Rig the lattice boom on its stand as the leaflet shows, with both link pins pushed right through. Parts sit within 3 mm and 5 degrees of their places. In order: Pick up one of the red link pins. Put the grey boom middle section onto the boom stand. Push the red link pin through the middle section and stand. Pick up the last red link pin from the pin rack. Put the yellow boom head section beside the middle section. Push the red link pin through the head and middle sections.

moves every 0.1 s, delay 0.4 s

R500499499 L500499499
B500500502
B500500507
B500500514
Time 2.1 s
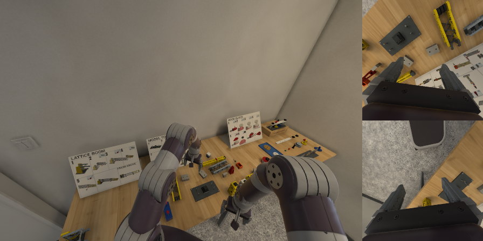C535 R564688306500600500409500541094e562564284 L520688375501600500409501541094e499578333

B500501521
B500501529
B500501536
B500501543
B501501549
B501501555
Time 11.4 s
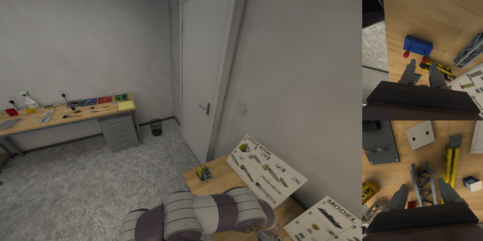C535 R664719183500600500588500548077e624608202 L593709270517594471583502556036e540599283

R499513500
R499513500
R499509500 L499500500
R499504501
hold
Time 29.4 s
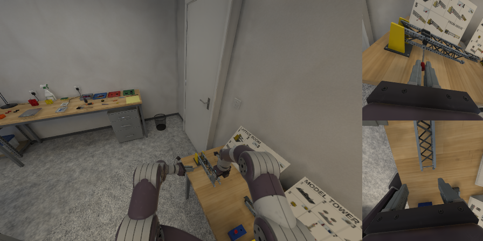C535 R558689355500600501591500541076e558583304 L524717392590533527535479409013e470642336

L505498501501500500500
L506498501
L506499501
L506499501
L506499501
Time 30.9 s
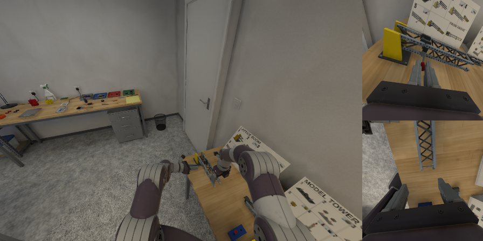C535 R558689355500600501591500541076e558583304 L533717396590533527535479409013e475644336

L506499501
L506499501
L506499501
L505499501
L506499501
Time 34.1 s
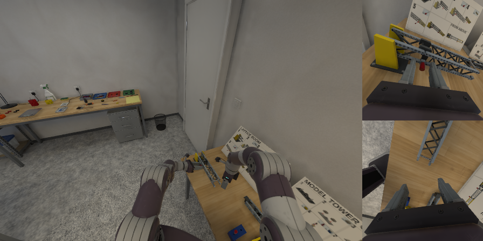C535 R572691350500600500549500587076e567582302 L539717398591533526534479408036e478645337

R522503485500465500500 L520455540505483499500
R522503484500466499500 L532460546504477499500
R522503484500466499500 L536460545502473500500
R521502483500465499500 L539461535497470500500
R519502482500466500500 L541463521492469500500
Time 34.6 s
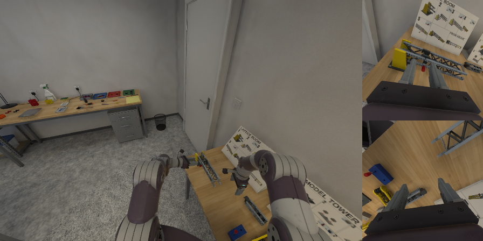C535 R584694343499600500489499599076e575582300 L532699404587531538545482412036e478628336

R516502484500471500500 L538474500487475500500
R513501487500476499500 L532485484484482500500
R511501489500479499500 L528491478483486500500
R511501487500476499500e505501497 L532498465479490500500e522480485
R514502484500470499500e505501496 L538505449474495499500e525467490
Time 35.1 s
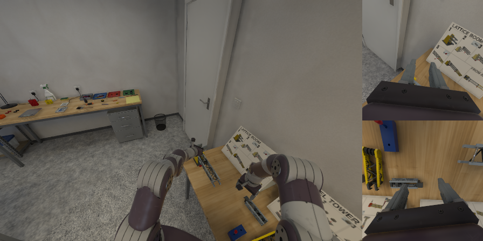C535 R594695335499600501433499575076e581581296 L551681422560535572580479444036e495617328

R515501483500470500500 L534507442473498500500
R513501484500474500500 L524505447477498502500e515479488
R510501486499476500500 L517504452480497503500
R510501485499473499500 L513503448479496505500
R512501483500469499500 L511502437476495507500
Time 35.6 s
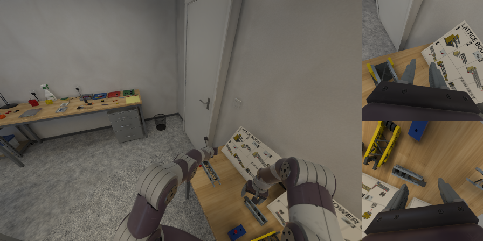C535 R601698328500600501407500536076e586581293 L568681404547561563588462471036e506605320

R513502480500467499500 L507499431476493509500
R513501479500466500500 L502496431478492510500
R512501479500466500500 L498493431478493511500
R511501479500465499500 L496490430479494511500
R510501479500466499500 L496487431479495510500
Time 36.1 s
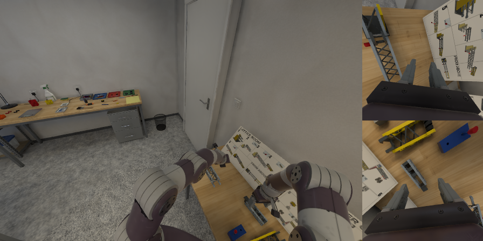C535 R608698320500600500401500486076e591580289 L576683375538585537592461493036e511595312

R510501480500466499500 L496485430479497509500
R509501479499465499500 L496483430480498508500
R508501478499465499500 L496481431480499507500
R508501479500465500500 L495482431480499506500
R507501479500466500500 L494486432480500506500
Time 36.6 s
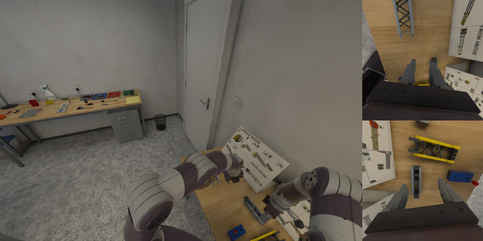C535 R615700310500600501427500431076e596580284 L576678339519598506597480515036e514585302

R506500479500467499500 L494508447484500505500
R506500480500468499500 L496536468489500504500
R505503482499471500500 L497551485494500502500
R504506485499475500500 L498549496
R501512490500483499500 L497541500
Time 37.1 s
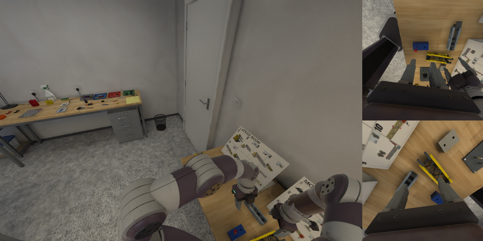C535 R619701300499600500482500402076e601579279 L574671303509596474598496519036e516580295

R499518494500492499500 L497533501
R499518497500498500500 L498524501
R499514499 L499517502
R499509500 L498511501
R498505500 L499506501
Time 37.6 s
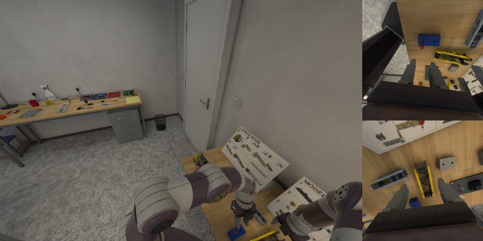C535 R622705292500600500525500403076e604583276 L573693297506594466598501519036e522594297

R499501500 L498503500
R499500499
hold
hold
hold
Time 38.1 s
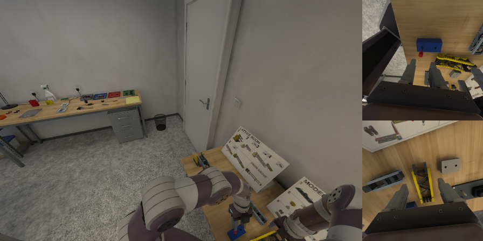C535 R622711292499600500525500403076e606587278 L573700298506594467598501520036e524598298

hold
Re503498505 Le513488506
R498498501 L498499500
R498499501 Le510492506
hold
L498499500
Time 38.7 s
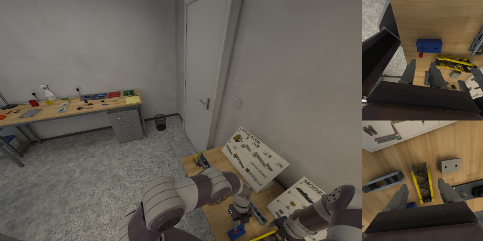C535 R622711292500600500525500403076e607587278 L573701298506594467598500520036e526596299

hold
R498502500 L498502499
R497513501 L494508496498501498500
R496522501500499499500 L491513494497501496500
R496522500 L492515495
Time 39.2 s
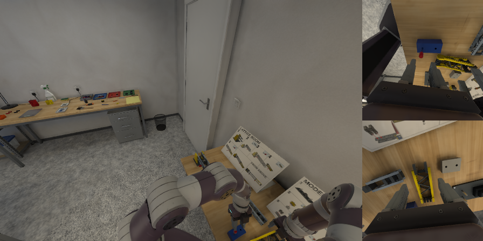C535 R621711292500600500525500403076e607587278 L573701298506594467598500520036e527594300

R497518500 L496514497
R498515499 L498514498
R499514500 L499513499
R499513500 L499513500
R499513500 L499511500
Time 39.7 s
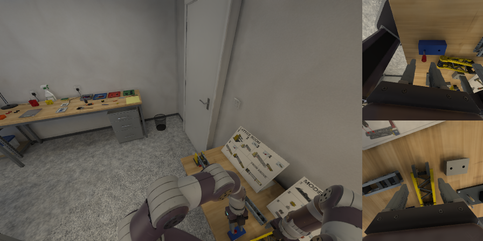C535 R620721292500600500526500403076e608595281 L570707296509593464598498519036e527598300

R499513499 L498507500
R499511499
hold
R499500500
R499499500
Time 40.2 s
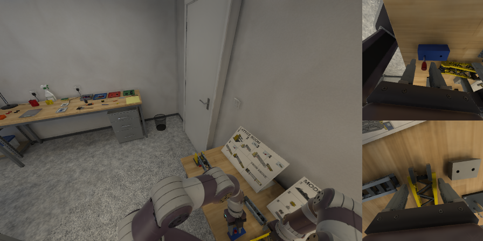C535 R620728292500600500526500403076e610602282 L570714296509593464598498519036e528603301

hold
R499499500500500500460 L499499499500501500464
R499499500500500500460
R499499500500500500460
R499499499500500500490
R499495499500500500490 L499496500
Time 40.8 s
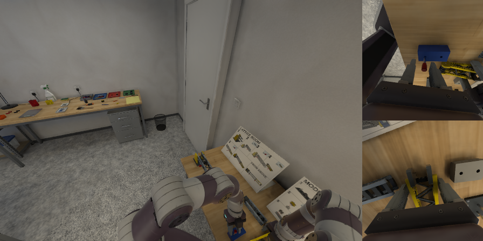C535 R620730292500600500526500403076e610604283 L570714296509593464598498519036e528603301

R499484500500500500490 L499485500
R499473500 L498473500
R498466499 L498467500
R498461499 L498462500
R499452499500500500500 L499453500
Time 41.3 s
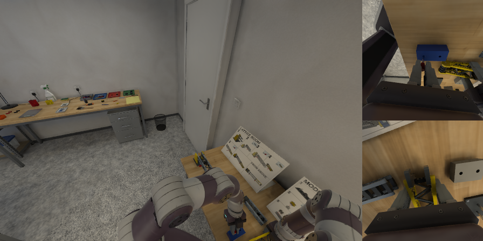C535 R620729292500600500526500403059e609602282 L570713296509593464598498518013e528601300

R499445500500502500500 L500444499
R498443503500507500500 L500438499
R496451507499514501500 L498439504501500500500
R494473512499524501500 L495450520505500500500
R493492516500531501500 L494468537510500500500
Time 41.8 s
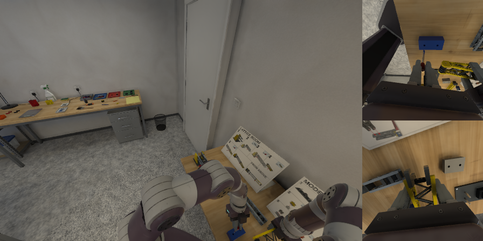C535 R620708292501600501526500403059e603581277 L570692296510593465598497518013e522584298

R493501519500535501500 L492494553515500499500
R493502518500535500500 L491513561518500498500
R492501518500535500500 L488521564519501497500
R491500517501534500500 L487521564519502497500
R490500517501534500500 L486519564520503496500
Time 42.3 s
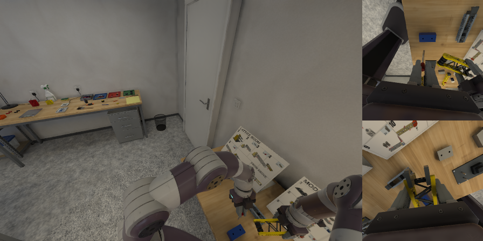C535 R619693298500600500487500401059e597573277 L569669307511596474598494518013e514571298

R490501516501535500500 L487518565520505494500
R489501517500535500500 L488515566521507492500
R489500517500535500500 L488513567521508492500
R489500517501535500500 L486510566522509492500
R488500516501535500500 L483507565524509492500
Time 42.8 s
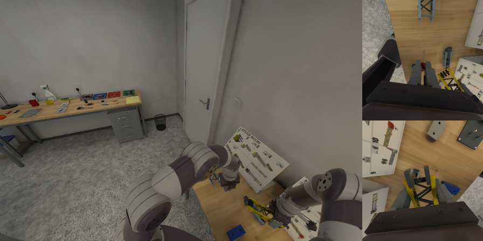C535 R614694307501600500431500428059e594575282 L563679339516599504598484511013e511577307

R487501515501535501500 L478504564525508493500
R488501515501534500500 L474501562525507495500
R489500513501530500500 L471499554523504497500
R489500512500526500500 L469497547521502498500
R489500511500527501500 L465499542521505499500
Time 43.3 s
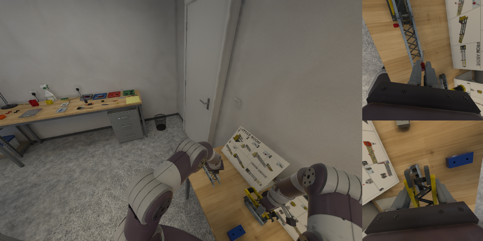C535 R609695316501600500401501483059e590577287 L557685374532587537595471488013e506585317

R488500513501530500500 L460506536522513500500
R489500512501527500500 L465508526519516500500
R493499507501515500500 L480506511510510500500
hold
hold
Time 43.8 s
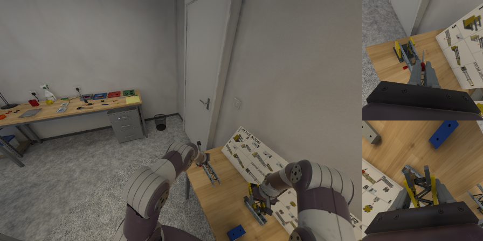C535 R603696323500600499407501536059e586579291 L542685399540567563591476467013e495595325

hold
hold
hold
R500500499
L500499498
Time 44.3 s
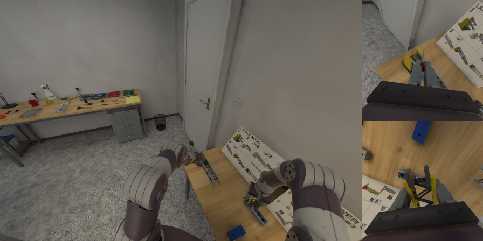C535 R601696325500600500416500554059e585579292 L535688404547559566587482454013e491598327

hold
hold
hold
R494499506500514500500 L485508493505512496500
R488500512500528500500 L471517483508525492500
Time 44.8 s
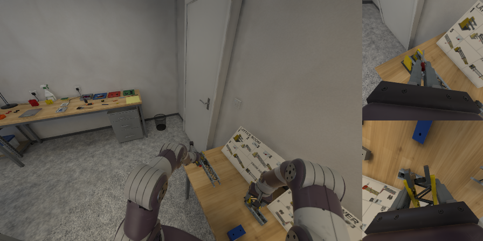C535 R601696325501600500415500553059e585579292 L535688404547559566587481454013e491598327

R483501515500534500500 L467521464504531487500
R482500514500535500500 L470517448499530484500
R483500513501535500500 L475511440495526483500
R484500512501535500500 L480505441493523484500
R484501512501535500500 L485502451493518487500
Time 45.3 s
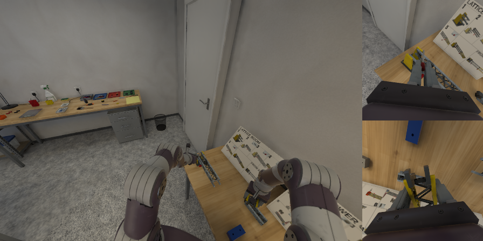C535 R598696329501600500432501573059e582581294 L528692400564551558573481435013e479604333

R484501512501535500500 L489500465494512490500
R483501512501535500500 L494499481497507494500
R482501511501535501500 L498499492499503498500
R482500511501534501500 L500499498
R482500511501534500500
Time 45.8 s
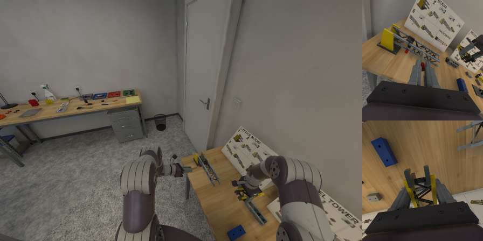C535 R590697336501600499489501599059e577583298 L517696373591534524536460416013e464613336

R482500510501535500500
R482500509501535500500
R482500508500533500500
R483500508500530500500
R485501507501526500500
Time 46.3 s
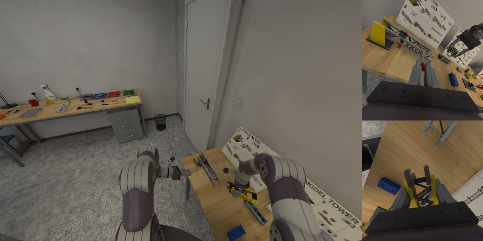C535 R580698342501600500550500587059e571585301 L516696370593531519532458415013e463614336

R487503506501522500500
R490510507500516500500
R492517508500510500500
R495519507501505500500
R498515505
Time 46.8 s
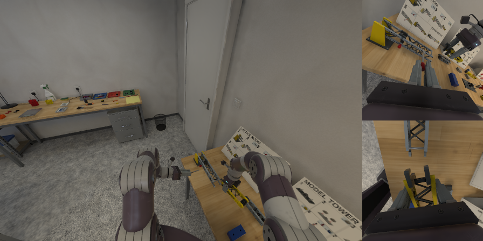C535 R571699346501600500588499548059e565587303 L516696370593531519532457415013e463614335

R499511503
R499508502
R499505501
R500503500
hold
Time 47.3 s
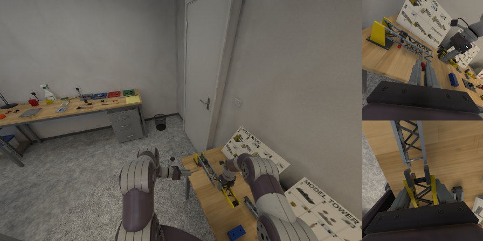C535 R568707350501600500593499536059e564595307 L516697370593531519532457415013e463614335

hold
hold
hold
hold
R501499498
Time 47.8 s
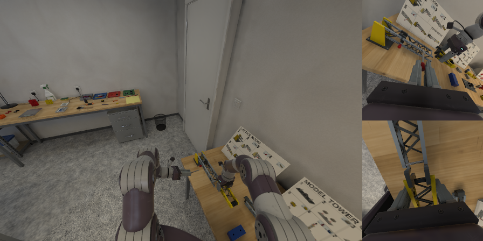C535 R568709351501600500593499536059e564597308 L516696370593531519532457415013e463614335

L501499498
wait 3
R500500499
R499501500
R497503501
R497504501
R497504501
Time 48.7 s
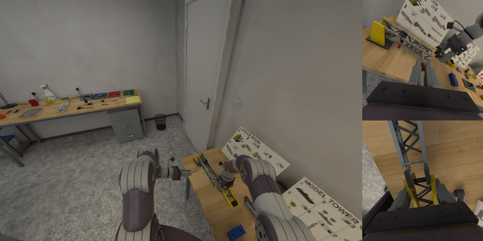C535 R568709351501600500593499536059e564597308 L516697370593531519532457415013e463614335

R498503501500501501500
R498503501
R498504501
R498504501
R499504500
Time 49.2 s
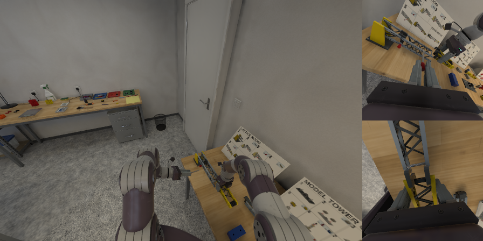C535 R567712352501600500593499536059e563600308 L516697370593531519532457415013e463614335

R499505499501500500500
R500505499
R500505499
R500505499
R500505499
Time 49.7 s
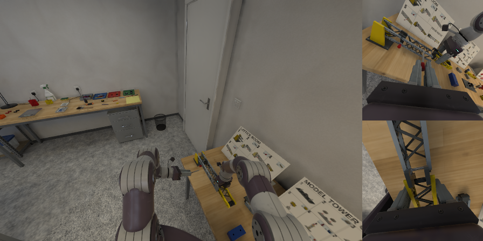C535 R566714353500600500594500535059e563602309 L516697370593531519532457415013e463614335

R500504500
R500504500
R500505499
R501504498
hold
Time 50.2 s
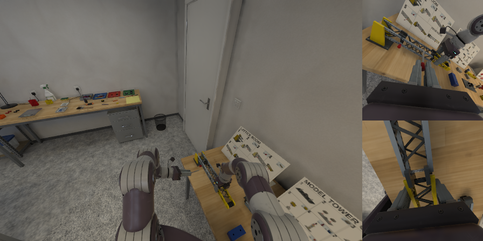C535 R565717353500600501594500535059e562605310 L516697370593531519532457415013e463614335

hold
hold
R500503498499501499500
R500505498
hold
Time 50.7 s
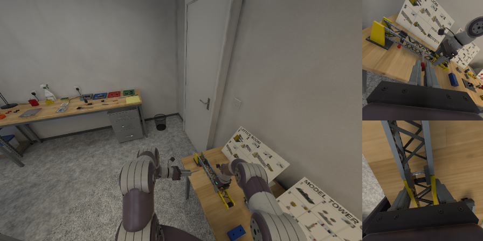C535 R565719353500600501594499535059e563606310 L517697370593531519532457415013e464614335

L501499500
hold
hold
R500499499500500500500
hold
hold
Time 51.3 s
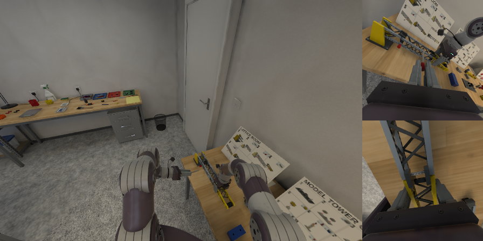C535 R565720354501600501594499535059e562607311 L517696371593531519532457415013e464614336

hold
R500499499
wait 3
R500499499
hold
hold
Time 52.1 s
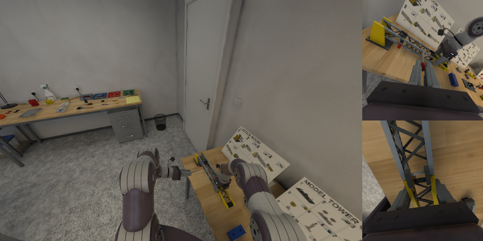C535 R565719353501600500594499535059e562606310 L517696370593531519532457415013e464614335

hold
hold
R500499499500500500517
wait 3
R501493499 L503503492
R501481499 L509511481
R500466499 L515518469
R500453499499500500500 L518523461
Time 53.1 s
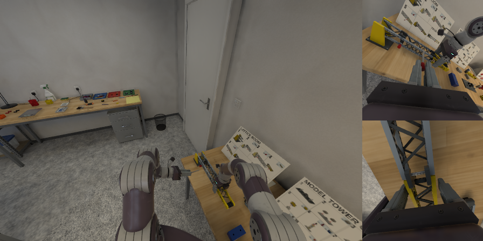C535 R565719353501600500594499535076e562607310 L517696370593531519532457415013e464613335

R503447498499501500500 L519525460
R508446497499502500500 L518523463500499500500
R521456495500505500500 L517521471
R539473491499510500500 L517519482
R551485487499513500500 L518517492
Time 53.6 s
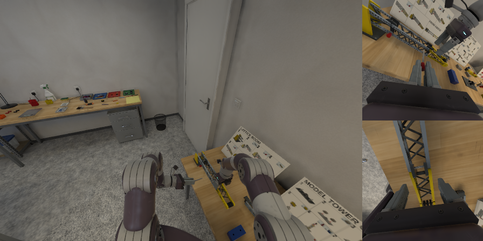C535 R565701353501600500594499535076e562592306 L524706356593531519532458415013e469620333

R554490487499513500500 L516513499
R547491487500511500500 L512509503
R537493489500509499500 L508506503
R524495493500506499500 L505504501
R511497497 L503502501
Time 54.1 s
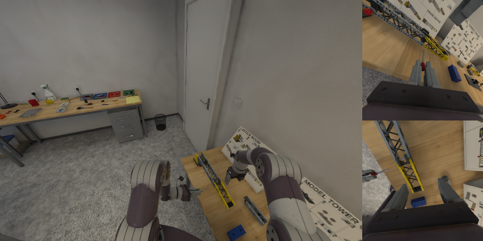C535 R584687349501600500598499518076e572582300 L532716348593531520532457416013e477630331

L502501501
hold
hold
hold
hold
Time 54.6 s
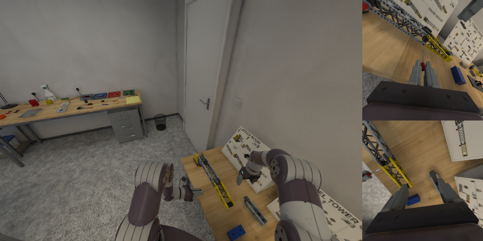C535 R595685347501600500600499510076e578581298 L535719349593531520532457416013e479632331

hold
L499499499
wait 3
L501499500
L503499501
L505499502
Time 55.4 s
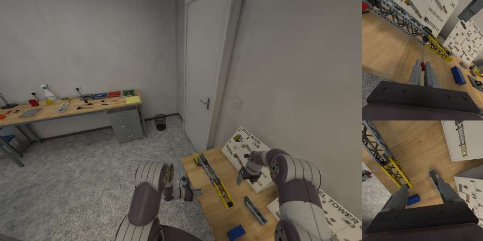C535 R595685347501600500600499510076e578581298 L535719349593531520532457416013e479632331

L505498502501500499500
L505498502
L505498502501499500500
L505498502
L504498502
L505498502
